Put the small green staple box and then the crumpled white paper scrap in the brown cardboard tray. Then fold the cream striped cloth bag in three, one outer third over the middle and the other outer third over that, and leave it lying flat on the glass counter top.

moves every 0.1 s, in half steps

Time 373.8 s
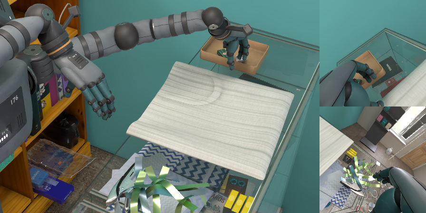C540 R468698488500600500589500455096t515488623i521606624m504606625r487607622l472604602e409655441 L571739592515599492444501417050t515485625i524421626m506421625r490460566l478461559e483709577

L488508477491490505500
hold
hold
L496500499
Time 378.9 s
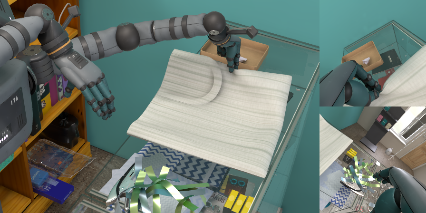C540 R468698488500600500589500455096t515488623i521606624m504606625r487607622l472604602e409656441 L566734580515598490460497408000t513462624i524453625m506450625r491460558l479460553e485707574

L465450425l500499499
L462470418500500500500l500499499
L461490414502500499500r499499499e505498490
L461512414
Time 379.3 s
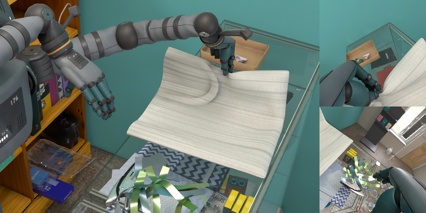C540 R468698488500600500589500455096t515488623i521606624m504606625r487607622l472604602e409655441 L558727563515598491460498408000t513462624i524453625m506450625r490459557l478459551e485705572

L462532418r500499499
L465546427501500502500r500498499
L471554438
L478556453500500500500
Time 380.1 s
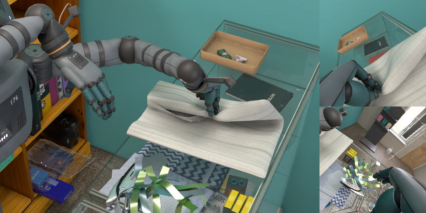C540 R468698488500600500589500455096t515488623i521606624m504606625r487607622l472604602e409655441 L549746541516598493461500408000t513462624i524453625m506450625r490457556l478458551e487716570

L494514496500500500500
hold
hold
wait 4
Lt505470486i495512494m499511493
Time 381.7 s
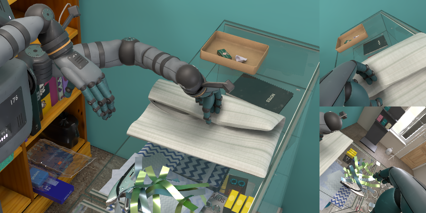C540 R468698488500600500589500455096t515488623i521606624m504606625r487607622l472604602e409655441 L549750540516598493460500408037t515479624i524427625m506427625r490460564l479460558e487717570

Lr500500502
hold
hold
hold
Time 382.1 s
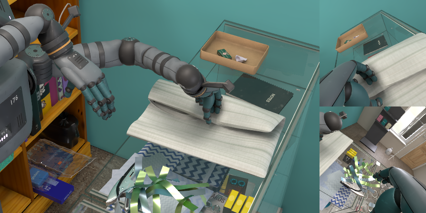C540 R468698488500600500589500455096t515488623i521606624m504606625r487607622l472604602e409655441 L549750540516598493460500408036t515479624i524428625m506428625r490460566l478460559e487717570

hold
hold
L497474499502504499500e503482497
L497448499502508499500
L502434499503516497500
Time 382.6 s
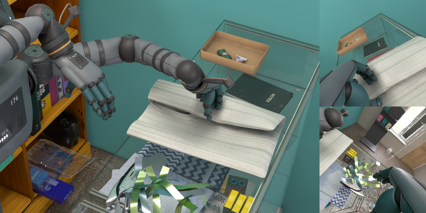C540 R468698488500600500589500455096t515488623i521606624m504606625r487607622l472604602e409655442 L549746540516599494458501409036t515479624i524428625m506428625r490460566l478460559e487714570

L510436499504526494500
L515452499508542491500
L518470498513558489500
L521480499515564487500
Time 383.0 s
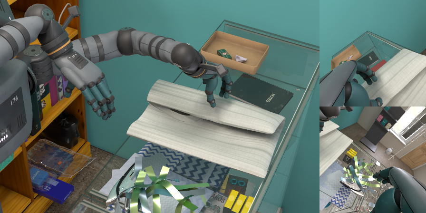C540 R468698488500600500589500455096t515488623i521606624m504606625r487607622l472604602e409655442 L553734540520598494432509427036t515479624i524428625m506428625r490460566l478460559e485711574

L523484499513564487500
L525488498513564487500
L527490499515566487500e475502538
L529494499513566487500e477502533
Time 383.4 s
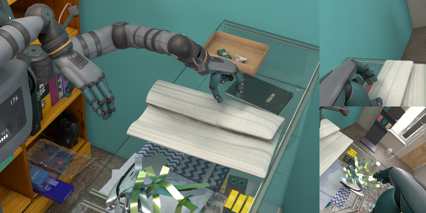C540 R468698488500600500589500455096t515488623i521606624m504606625r487607622l472604602e409655441 L559731540526596494407523471036t515479624i524428625m506428625r490460566l478460559e480712583

L529496499513566487500e484504522
L529498499513564487500e488506515
L527498499511562488500
L523498499509550489500
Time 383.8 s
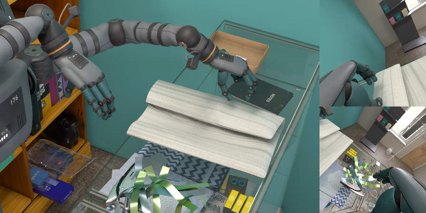C540 R468698488500600500589500455096t515488623i521606624m504606625r487607622l472604602e409655441 L567731540530595489407531521036t515479624i524428625m506428625r490460566l478460559e477713587

L517498501506536492500
L506500500503520495500
L499500498
hold
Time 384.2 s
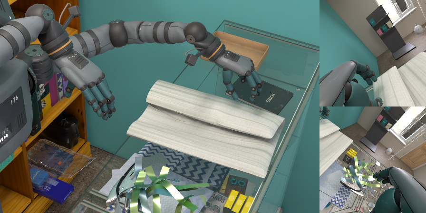C540 R468698488500600500589500455096t515488623i521606624m504606625r487607622l472604602e409655441 L569731540532594486414534537036t515479624i524428625m506428625r490460566l478460559e477713587

hold
Li500499500
Lt515494500i501488501m500495501r500500501
Lt541474492i502463496m500478503r499500517l500501507
Lt550454477i502445484m499444495r496474548l497493530
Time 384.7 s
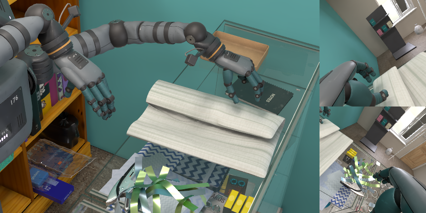C540 R468698488500600500589500455096t515488623i521606624m504606625r487607622l472604602e409655441 L569731540532594486414534537041t534471624i525412626m506420627r490461571l478461561e477713587

Lt535440461i501449476m498431479r493422546l487458544
Lt500440457m498448475r494403514l478425522
Lt487462472i500488490r496426483l484431498
Lt487483488i501493492m500492492l494461484
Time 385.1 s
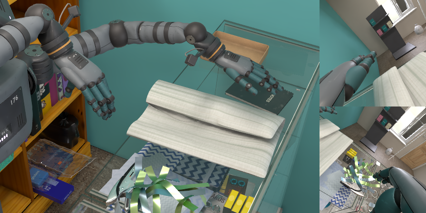C540 R468698488500600500589500455096t515488623i521606624m504606625r487607622l472604602e409655441 L569731540531594486414534537029t560399575i526361602m504349604r483361604l459387594e477713587

Lt493496499r499490490l501489492
L496502499t497498499r500496496l502493493
L496520499t497499500
L496544499i500499500l500497496
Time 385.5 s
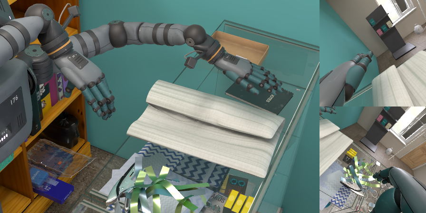C540 R468698488500600500589500455096t515488623i521606624m504606625r487607622l472604602e409655441 L569733540532594486414534537029t556396574i527357597m505347602r482355598l460378586e477714587

L496562499t501500500
L497570499t501500500
L497570499
L497566503t499500500
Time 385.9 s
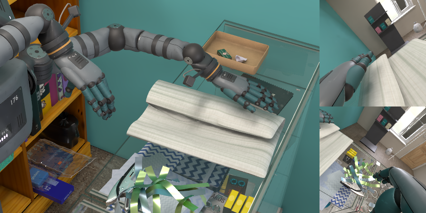C540 R468698488500600500589500455096t515488623i521606624m504606625r487607622l472604602e409655441 L569750540531594486414534537030t556396574i527356597m505347602r482355598l460377585e475718589

L503556516
L509546527
L511540532
L511538532
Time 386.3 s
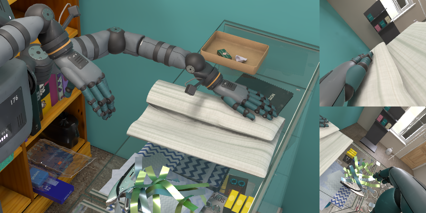C540 R468698488500600500589500455096t515488623i521606624m504606625r487607622l472604602e409655441 L572760546531594486413534537030t556396574i527356597m505347602r482355598l460377585e475721589

L510538530
L506538525
L504534518502500499500e507510489
L501528510e508504491
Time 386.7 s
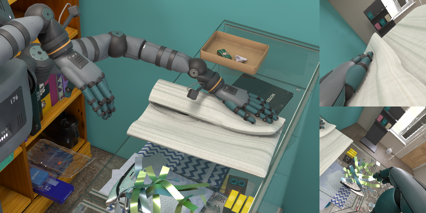C540 R468698488500600500589500455096t515488623i521606624m504606625r487607622l472604602e409655441 L574768551532594487414535537031t556396574i527356597m505346601r482355598l460377585e475723588

L497518505e506504494
L496502501m499502502
L496478501501500502500m498503503
L496452499
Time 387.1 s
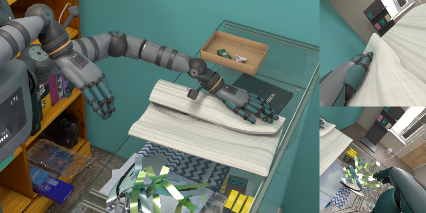C540 R468698488500600500589500455096t515488623i521606624m504606625r487607622l472604602e409655441 L575767552532594487414534537030t556396574i527356597m505347602r482355598l460377585e476723588

L491424499m498502502
L481412500m499500500
L448430509m501499499
L413460516
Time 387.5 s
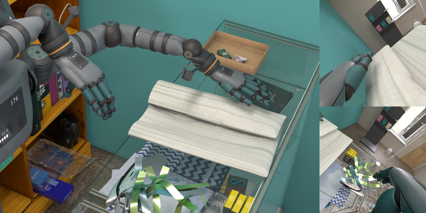C540 R468698488500600500589500455096t515488623i521606624m504606625r487607622l472604602e409655441 L567751554532594487414534537030t556396574i527356597m504347602r482355598l460377585e471718593

L393482521
L387494521
L385500521
L392500519
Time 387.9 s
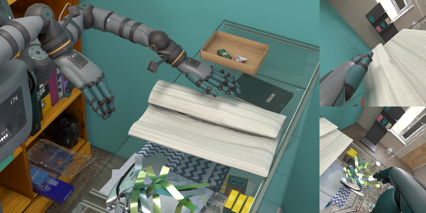C540 R468698488500600500589500455096t515488623i521606624m504606625r487607622l472604602e409655441 L543750559532594487414535537030t556396574i527356597m505347602r482355598l460377585e451711607

L434500509
L475500500
hold
L499502498
